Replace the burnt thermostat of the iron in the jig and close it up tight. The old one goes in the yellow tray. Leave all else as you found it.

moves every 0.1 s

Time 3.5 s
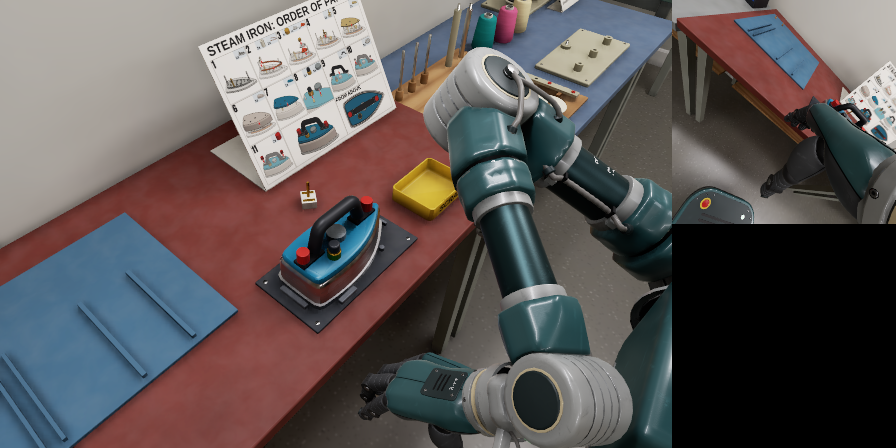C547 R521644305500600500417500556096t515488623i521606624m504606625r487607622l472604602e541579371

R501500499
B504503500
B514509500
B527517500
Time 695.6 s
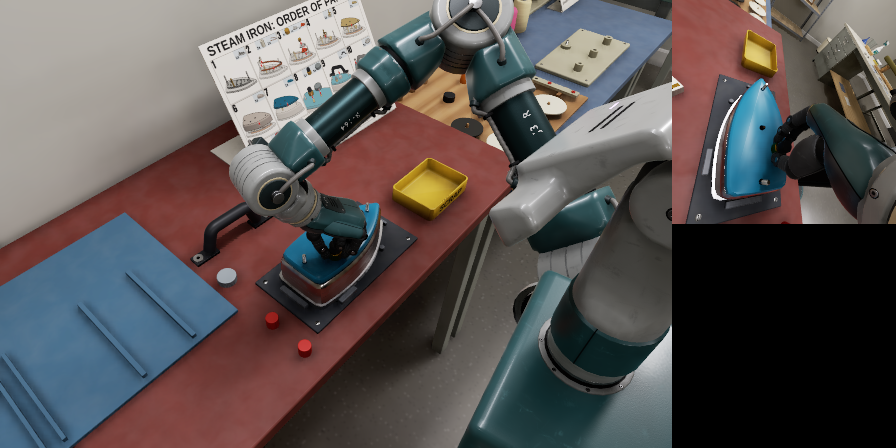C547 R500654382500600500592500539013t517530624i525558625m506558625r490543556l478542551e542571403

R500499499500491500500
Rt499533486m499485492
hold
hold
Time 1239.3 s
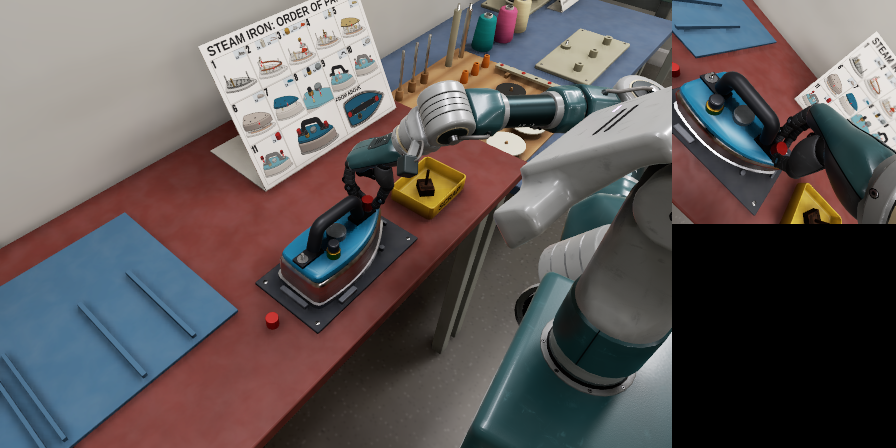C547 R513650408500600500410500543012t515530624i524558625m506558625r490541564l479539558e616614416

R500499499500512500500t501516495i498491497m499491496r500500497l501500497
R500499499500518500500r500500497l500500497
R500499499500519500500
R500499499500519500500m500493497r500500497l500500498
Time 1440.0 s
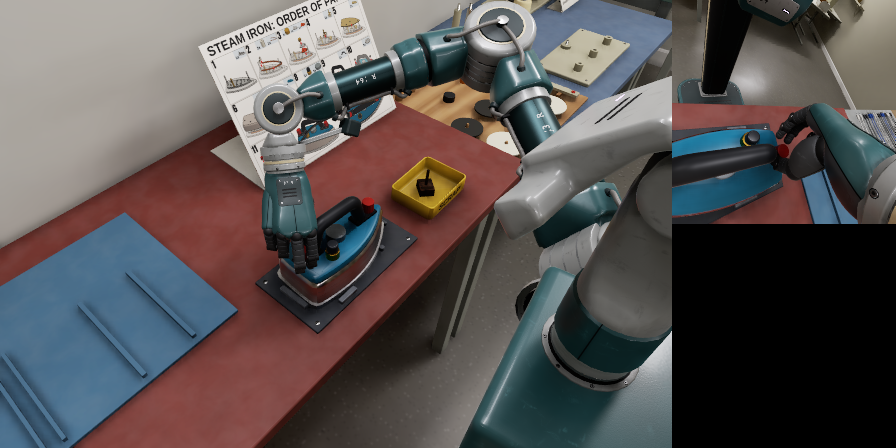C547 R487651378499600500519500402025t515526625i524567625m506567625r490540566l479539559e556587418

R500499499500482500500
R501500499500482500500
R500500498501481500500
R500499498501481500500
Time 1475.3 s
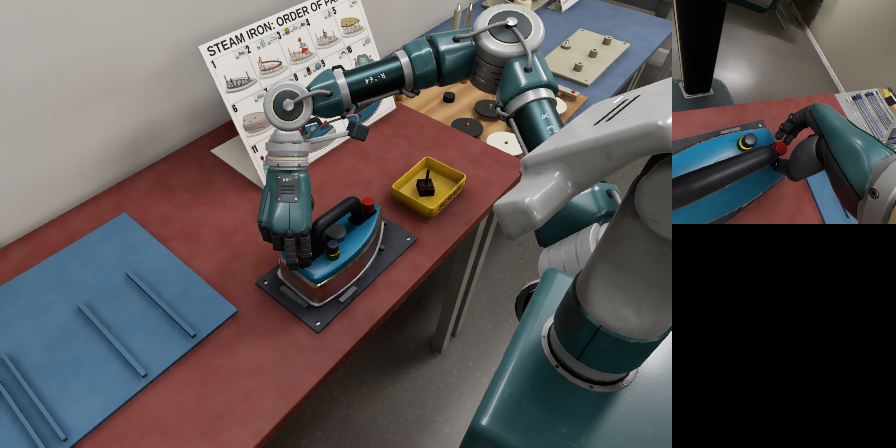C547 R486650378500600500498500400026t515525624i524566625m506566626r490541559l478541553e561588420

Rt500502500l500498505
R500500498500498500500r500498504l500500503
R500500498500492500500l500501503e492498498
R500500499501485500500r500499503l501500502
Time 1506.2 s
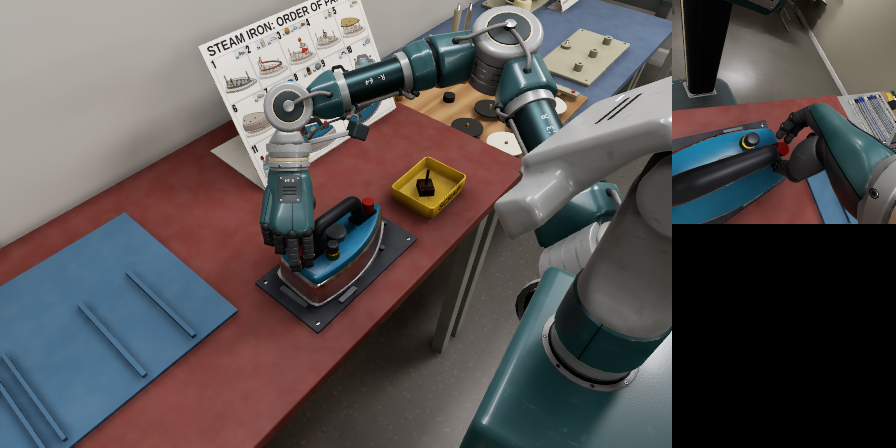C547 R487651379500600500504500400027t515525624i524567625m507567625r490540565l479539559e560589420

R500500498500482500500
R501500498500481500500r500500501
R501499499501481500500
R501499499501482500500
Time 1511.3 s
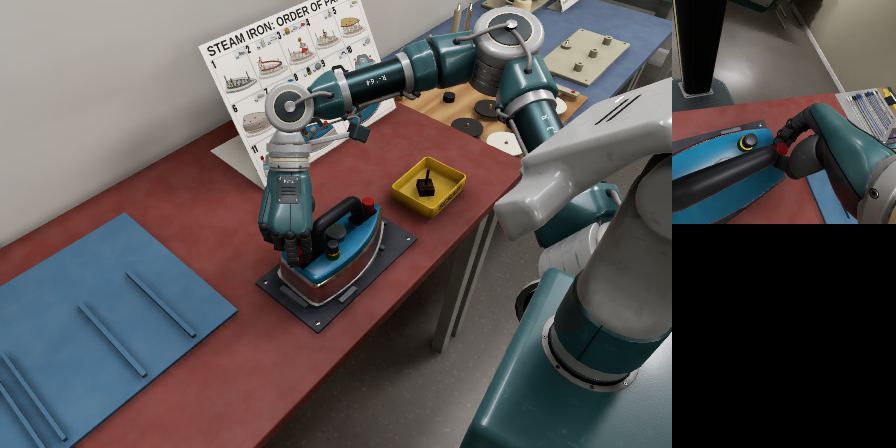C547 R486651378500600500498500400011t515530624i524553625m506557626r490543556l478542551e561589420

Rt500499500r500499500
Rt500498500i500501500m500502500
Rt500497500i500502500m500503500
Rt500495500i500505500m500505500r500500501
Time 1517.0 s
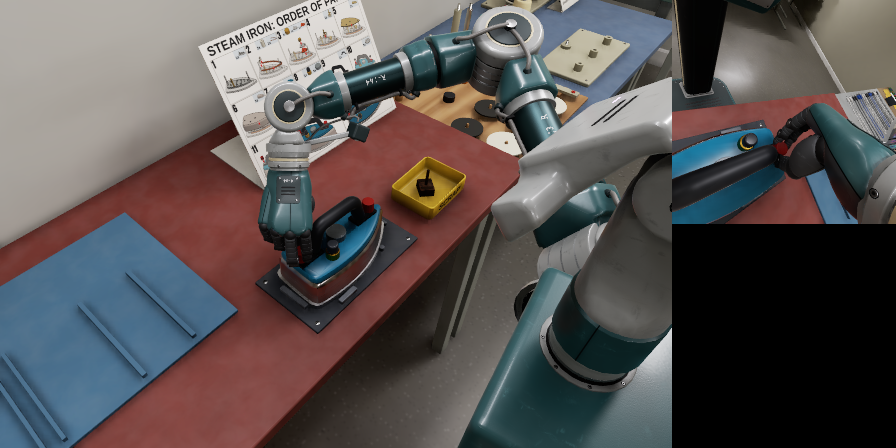C547 R486651378500600500498500400010t514530624i524554625m505556625r490542556l478542551e561589420

R501500499
hold
hold
hold
Rm500493497r500501500
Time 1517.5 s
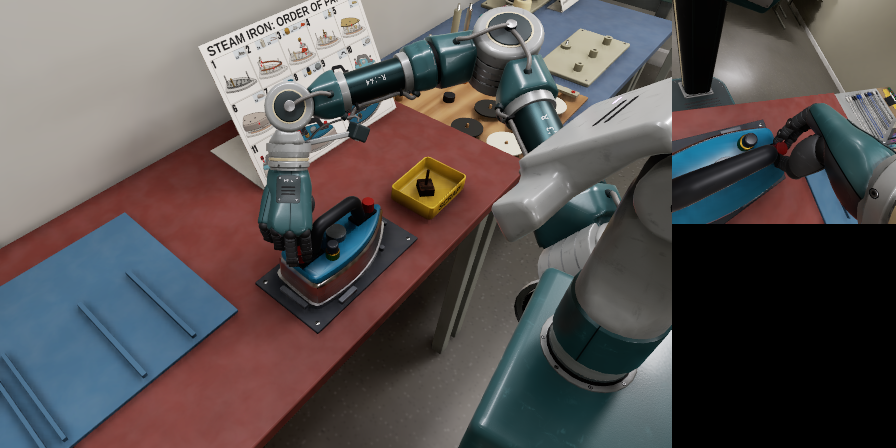C547 R486651378500600500498500400011t514530624i524555626m505557625r490543556l478542551e561589420

Rt502505499i499498499m500497499
Rt500499500i500501500m500501500r500499500
Rr500499500
R501500498t500498500i500501500m500502500
Rt500498500i500502500m500502500
Rt500497500i500503500m500504500
R500499499t501495500i500511500m500508500r500498502l500499501
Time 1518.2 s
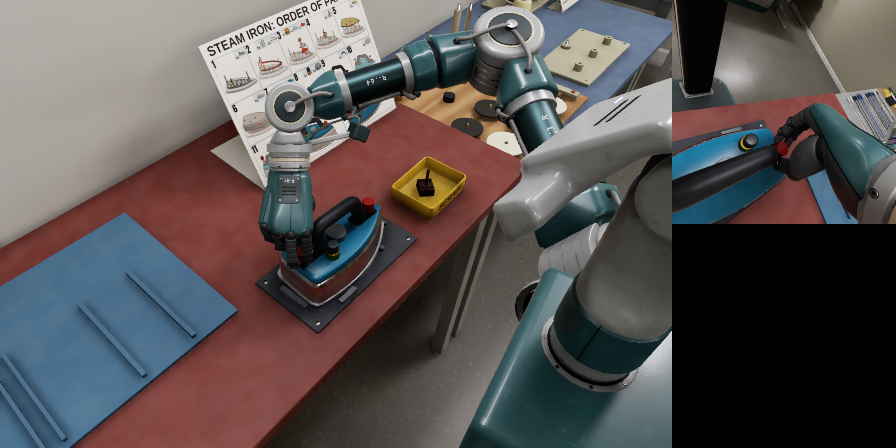C547 R487651378500600500499500400018t514526624i524558626m505561625r490542556l478542551e561589420

Rt501497500r500499506l501498505
Rt501500500m501505500r500499505l500499504
Rt501503500i500502500l501499506
R500500498500495500500r500500502
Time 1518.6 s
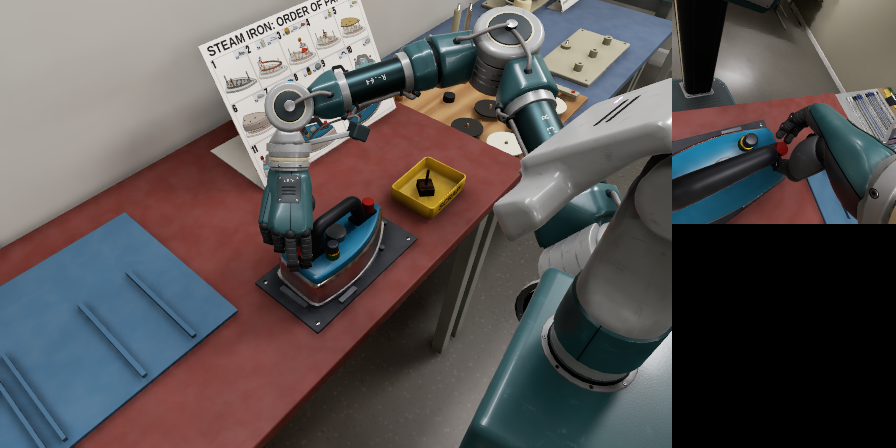C547 R487651378500600500499500400026t515526624i524567626m506567625r490540562l478540557e561589420

R501500498500488500500r500500504l501499504
R501500499501483500500r500500504
R501500499501482500500r500500502l500500501
R500499499500482500500r500500501
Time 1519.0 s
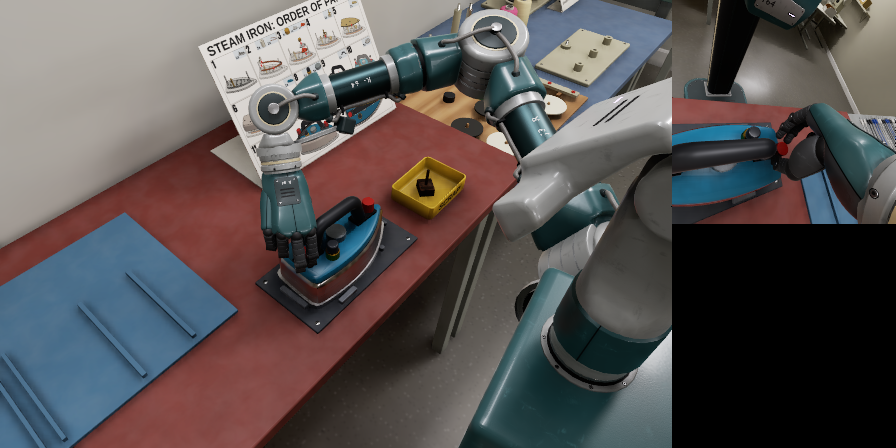C547 R487651378500600501524501403025t515527624i524567626m506567625r490540565l479539560e556590419

R501500499500482499500
R501500498500481500500
R500499498500481500500
R500499499500482500500
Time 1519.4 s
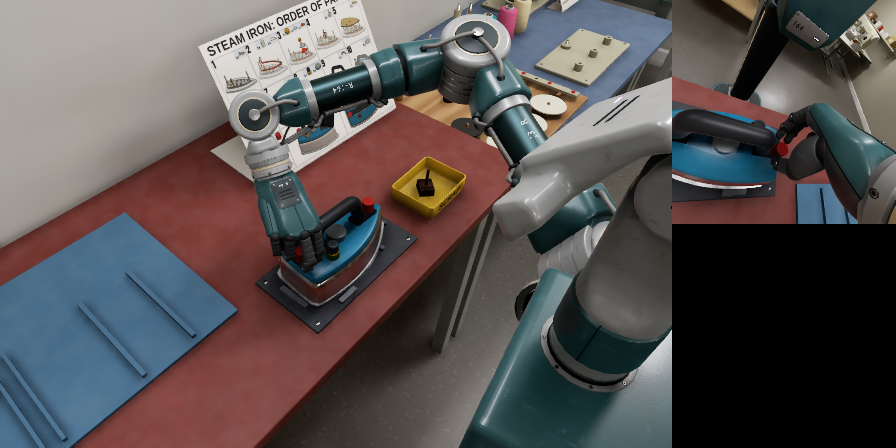C547 R487651378500600500550500413025t515527624i524567626m506567625r490540566l479539560e549591417

R501500499501482500500
R501500499501482500500
R501500498500482500500e486498493
R501500498500482499500
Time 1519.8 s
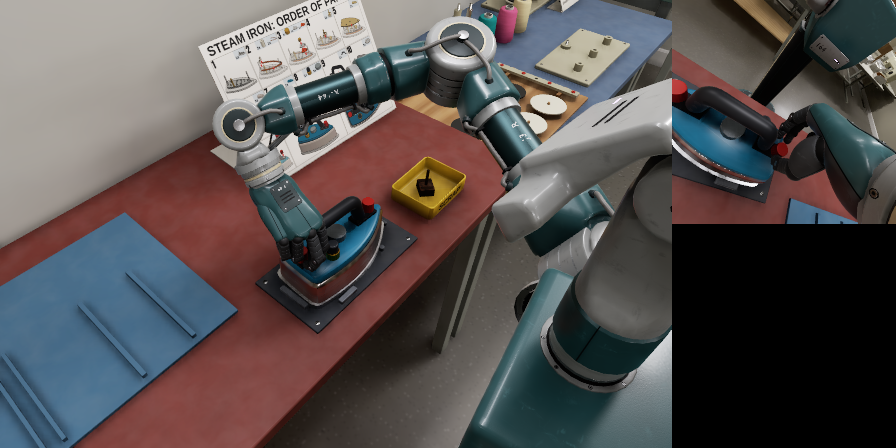C547 R487651378500600500572500430025t515527624i524567626m506567625r490540566l479539560e543591415

R501499499501482500500
R500499499501482500500
R501500498500482500500
R500500498500486500500
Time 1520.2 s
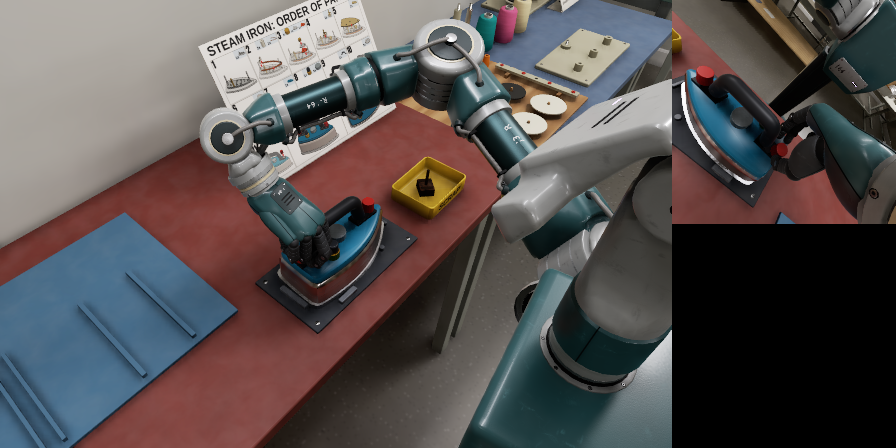C547 R487651379499600500588501452026t516526624i524567626m506567625r490540566l479539560e539590412

Rt499500500
hold
hold
Rt499500500i500496500m500496500
Ri500494500m500495500
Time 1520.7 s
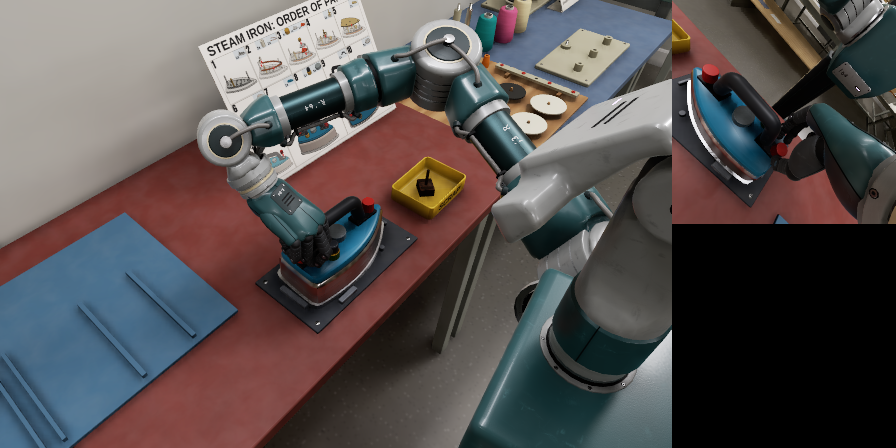C547 R487651379499600500589501454024t515526624i524565626m506565625r490540566l479539560e538590412

Ri500494500m500495500
Ri500494500m500495500
Ri500494500m500495500
Ri500494500m500495500
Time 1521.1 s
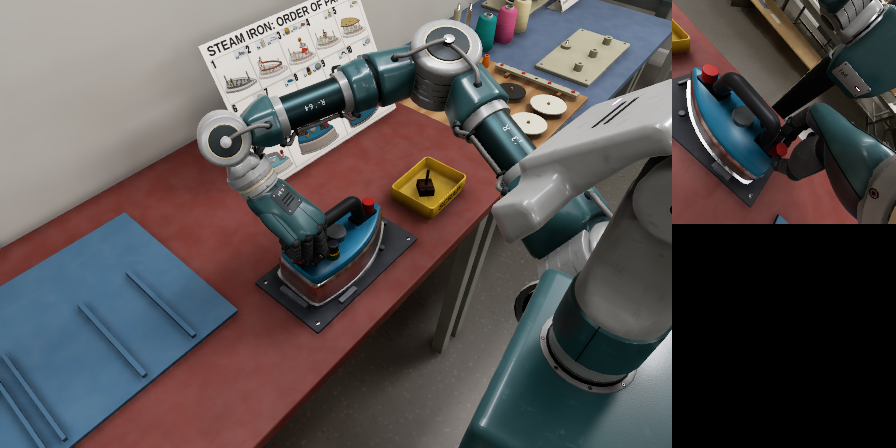C547 R487651378500600500589501454017t515526624i524557626m506558626r490540566l479539560e538590412

Ri500494500m500494500
Ri500494500m500494500
R501500499500501500500t500502500i499497499m500499499
R500501500500508500500t501508499i498495498m500497498r500500499l501500499
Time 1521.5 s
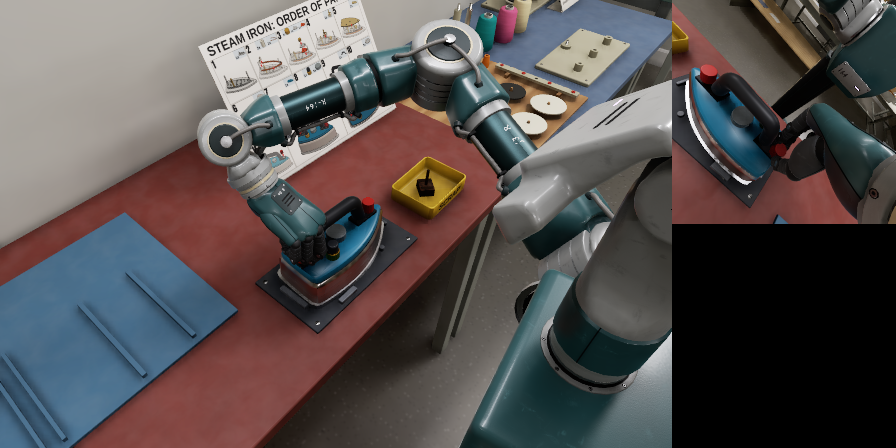C547 R487651378500600500588500452012t515526625i524552626m506555625r490540566l478539560e538590412

R500501500500515500500t501510498i498495498m500496498r500500497l501500497
R499500499500518500500t501510498i499496498
R498500499500519500500t501509498m499494498r500500497l501500497
R498500499500519500500t502510498i499496498r500500497
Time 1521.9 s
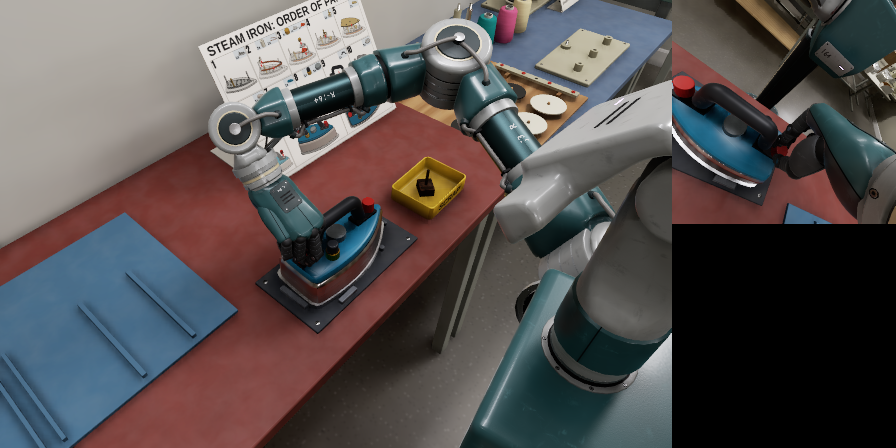C547 R487651378500600500572500431006t513531624i523549625m506555626r490540562l479539556e542591414

R498500500501519500500t502510498m499492497r500500497l500500498
R498500499501519500500t503511497i499495498m500492496r500500497l500500498
R498500499500519501500m500491496r500501497l500500498e514497505
R498500500500519501500r500501497l500501498
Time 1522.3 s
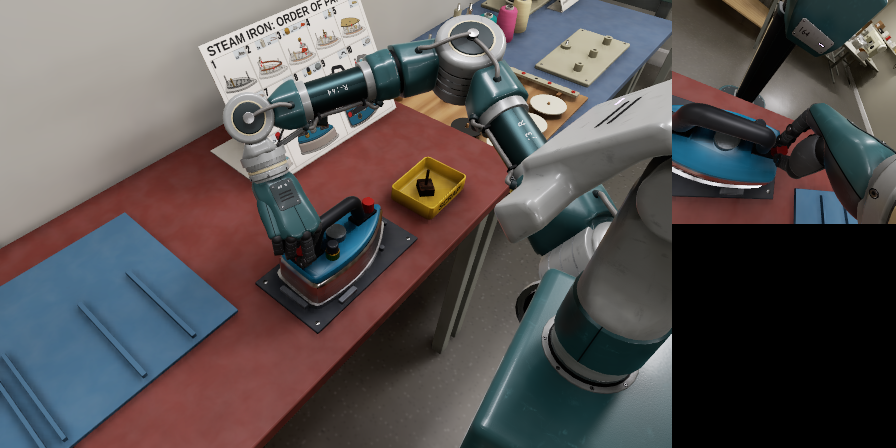C547 R487651378500600500550500414005t513532624i524549625m507555626r490540559l479539554e547591416

R498500500500519501500
R498500500500519500500
R498499500501519500500r500501499l500501499
R499499500501519500500
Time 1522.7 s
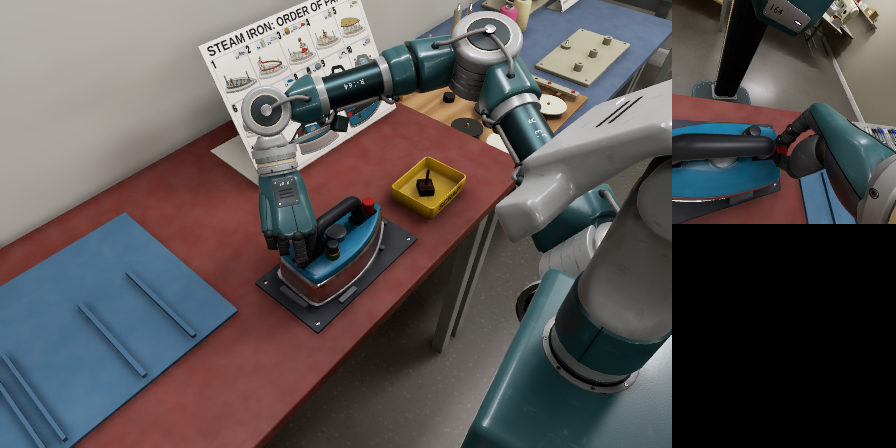C547 R487651378501600500525500403005t513532624i524549625m507555627r490541557l479541552e553590418

R499500500501519501500
R499500501500519501500t504510498m499490495r499501499l500501499
R499500501500518500500
R499500500501511500500
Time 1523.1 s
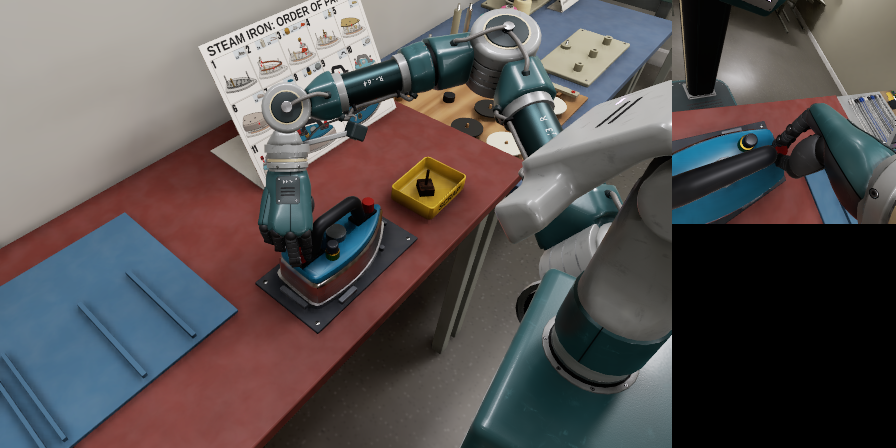C547 R487651378501600500499500400006t513532624i524549625m507555627r490542556l478542551e560590420

hold
hold
R500500499500500500500
Rt505510497r500501500
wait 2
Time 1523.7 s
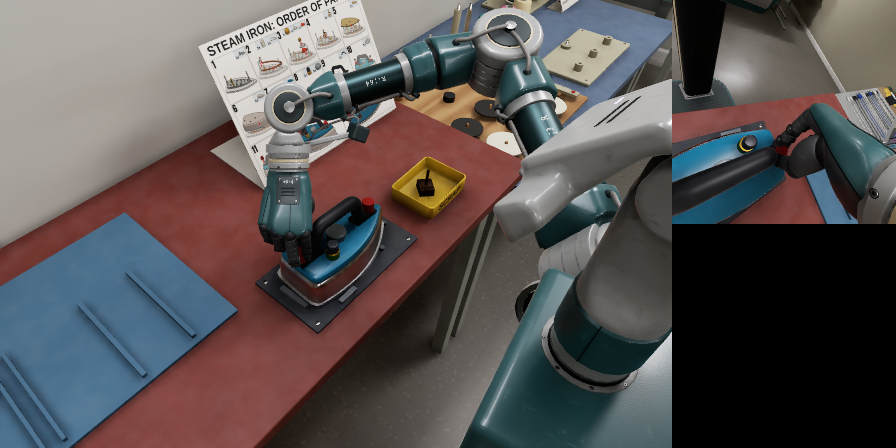C547 R487651378501600500498500400006t513531624i524548625m507555626r490543556l478542551e561590420

R500500499
hold
hold
hold
Ri499497499m499492496
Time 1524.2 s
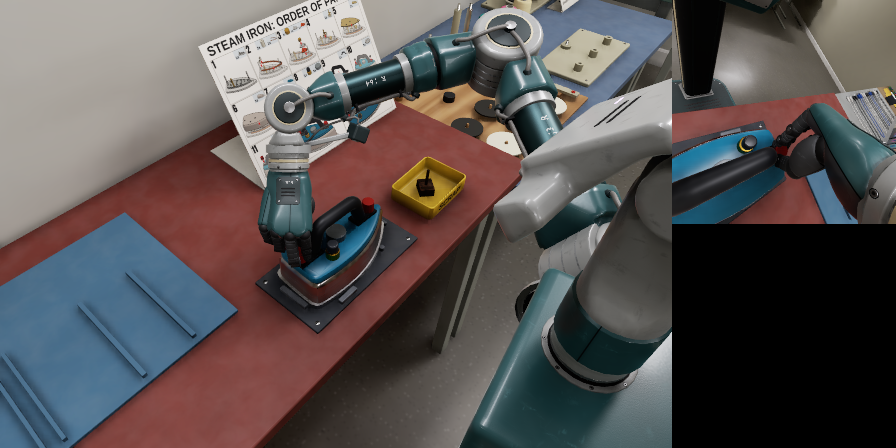C547 R487651378501600500498500400006t513531624i524548625m507554626r490543556l478542551e561590420

Rt502505499i499498499m499496498
Rt500499500i500501500m500501500
hold
Rt500498500i500502501m501502500
R500499499t501498500i500503501m500503500
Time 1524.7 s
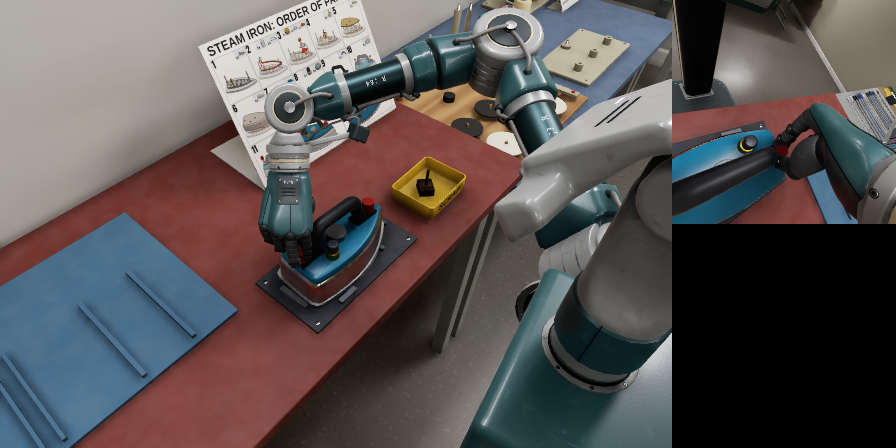C547 R487651378501600500498500400009t513529624i524550626m507556626r490543556l478542551e561590420

Rt501496500i501506501m500504500
Rt501492500i500516500m500511499r500498503l501498502
R500500498t501493500i501521499r500499503l500499503
Rt501497500i499518498r500498506l500498506
